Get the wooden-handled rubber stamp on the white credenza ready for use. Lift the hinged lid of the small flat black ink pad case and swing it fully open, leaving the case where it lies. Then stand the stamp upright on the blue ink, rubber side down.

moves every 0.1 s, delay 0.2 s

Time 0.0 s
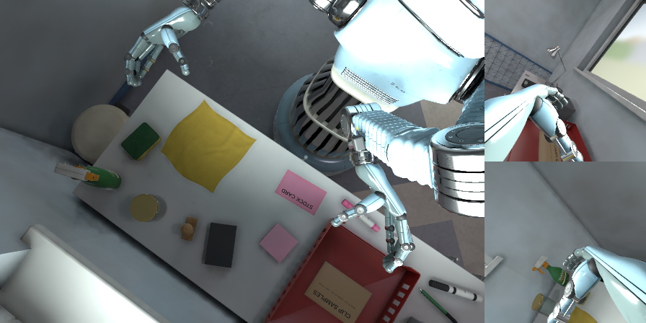C582 R449685327514517402403522490108t516523626i525655627m507655627r489656622l472656603e525687433 L559676234438527426424500565108t516477626i525345627m507345627r489344622l472344603e569604263

hold
Li499500500m500502500
Li497500500m499522502r500512503l500503502
Li494500500m498556491r499548501l502530515
Li493500500m500573472r500579478l507572508
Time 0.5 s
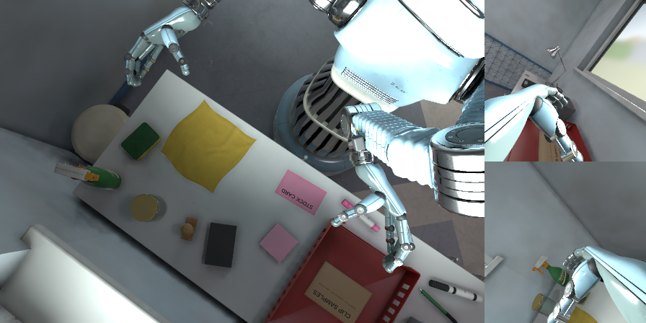C582 R449685327514517402403522490108t516523626i525655627m507655627r489656622l472656603e525687433 L559676234438527427424500565108t516477626i524345627m507346627r489344622l472344603e569604263

Li494500500m502561455r501576450l509588473
Lr502545454l505561449
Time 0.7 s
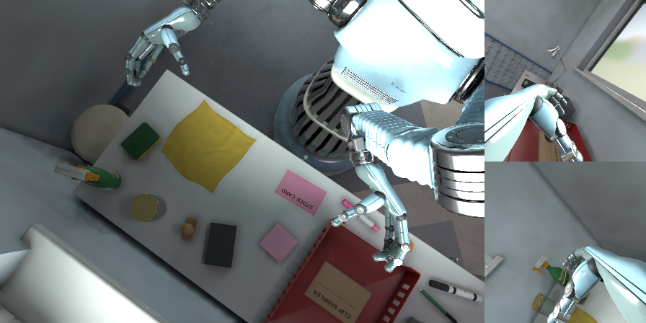C582 R449685327514517402403522490108t516523626i525655627m507655627r489656622l472656603e525687433 L559676234438527427424500565096t516477626i521345627m505384625r488375626l473361614e569604263

Lm501511481r501514475l502525456
Lt500500499m500503494r501502495l501504480
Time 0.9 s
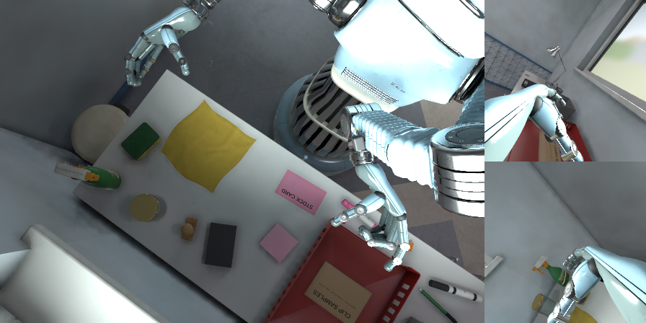C582 R449685327514517402403522490108t516523626i525655627m507655627r489656622l472656603e525687433 L559676235438527427424500565077t516478626i517345627m507425594r489430591l479429600e569604263

Lt500501499r501501497l502500496
Lt500500499l502500497
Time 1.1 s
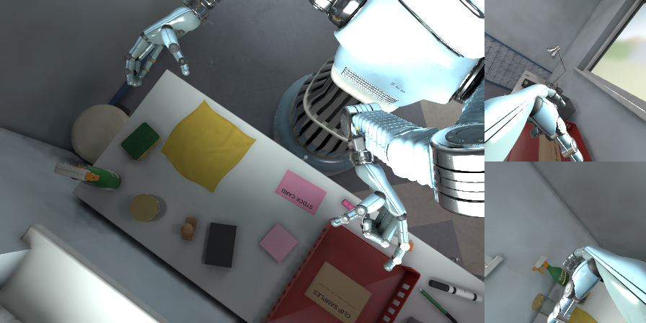C582 R449685327514517402403522490108t516523626i525655627m507655627r489656622l472656603e525687433 L559676235438527427424500565073t516477627i516345627m507430584r490436577l479439569e569604263

Rm500499500 Lt500503499l501500497
Ri497500500m499485502r500490503l500498502 Lr500501497
Ri494500500m498448493r499458502l502475514 Ll500500498
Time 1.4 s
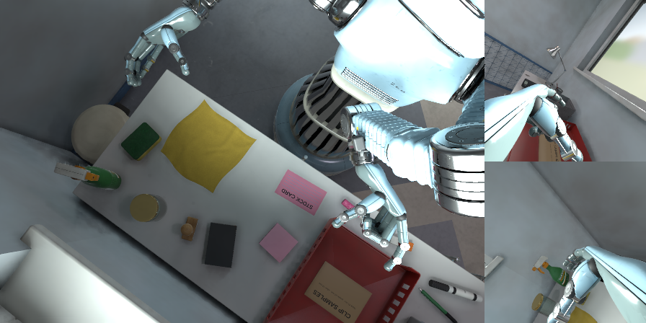C582 R449685327514517402403522490108t516523626i525655627m507655627r489656622l472656603e525687433 L559676234438527427424500565070t516474627i516345627m507431582r491436576l480439567e569604263

Ri492500500m500422468r500424481l506432511 Lr500500498l500500498
Rm501435459r502422455l509411477 Lr500500498
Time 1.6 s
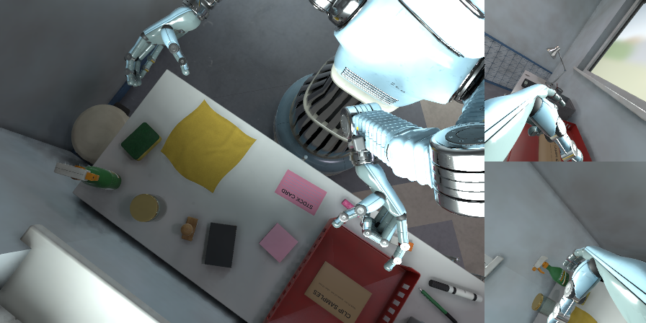C582 R449685327514517402403522490108t516523626i525655627m507654627r489656623l472656603e525687433 L559676234438527427424500565070t516474627i516345627m507431582r491437575l480440565e569604263

Rr502451454l506433448
Rm501491486r502482467l502472454
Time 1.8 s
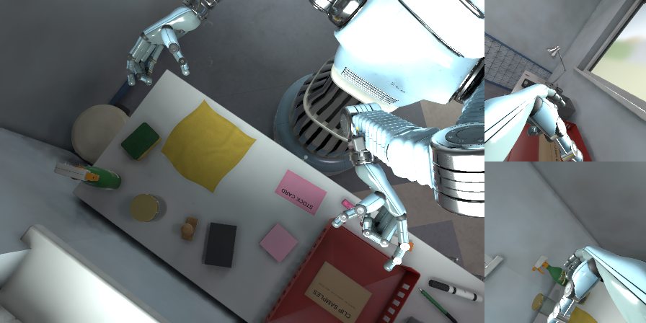C582 R449685327514517402403522490090t516523626i519655627m505604620r488613623l474628618e525687433 L559676234438527427424500565071t516475627i516345627m507431582r491437573l479440564e569604263

Rm501496491l501496478
Rt500499499r501499494l501500492
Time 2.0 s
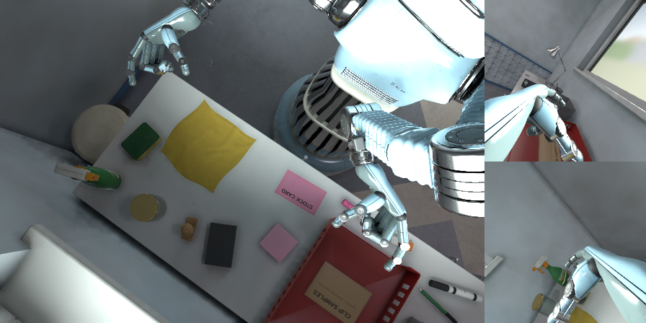C582 R449685327514517402403522490075t516522627i517655627m506573591r490567586l480564589e525687433 L559676234438527427424500565071t516475627i516345627m507431582r491437572l479440563e569604263

Rt500500499r500499497l501501495
Rl501500496
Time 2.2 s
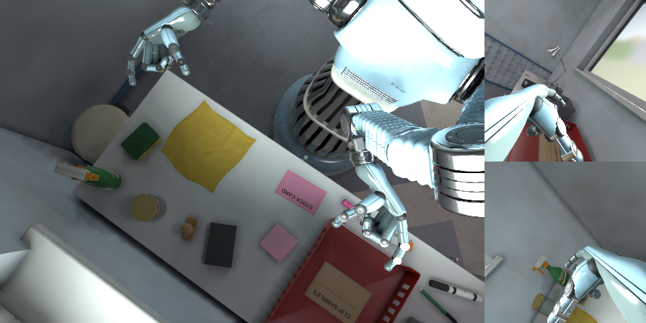C582 R449685327514517402403522490073t516523627i516655627m507571586r490564575l479561568e525687433 L559676234438527427424500565071t516475627i516345627m507431582r491437572l479440563e569604263

R498496496501499500500t500499500 L497500499501502500500e500497505
R495490488501497500500 L490502497502505499500e499492511
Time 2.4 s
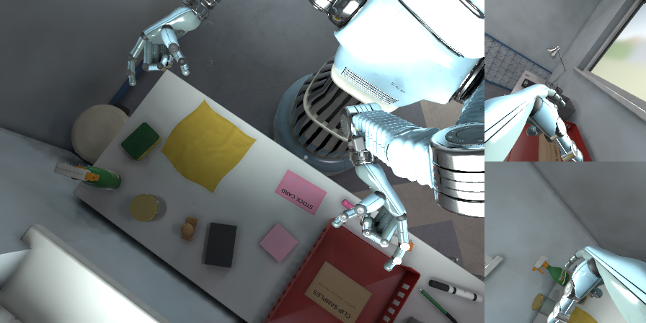C582 R449685327514517402403522490072t516523626i516655627m507569582r491564573l479560566e525687433 L559676234438527427424500565071t516475627i516345627m507431582r491437572l479440563e569604263

R492484478502496500500 L482503495503509497500e501490510
R491480468504494501500 L475505493505513496500e506492503
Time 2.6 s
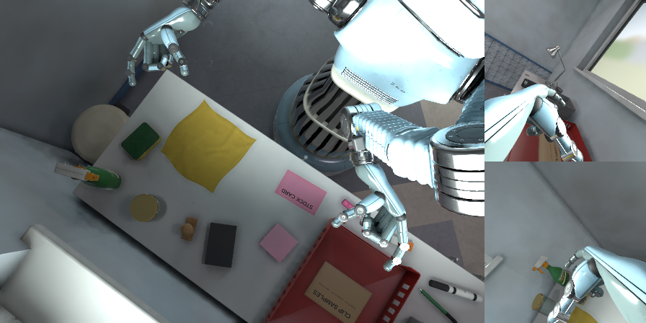C582 R449684326515517403403522489070t516525627i516655627m507569582r491563571l479561563e524687433 L559676234437527427425500566071t516475627i516345627m507431582r491437572l479440563e569603263

R494481460505493501500 L470508491506516496500
R500485454505492500500 L466511490506518497500e512501486
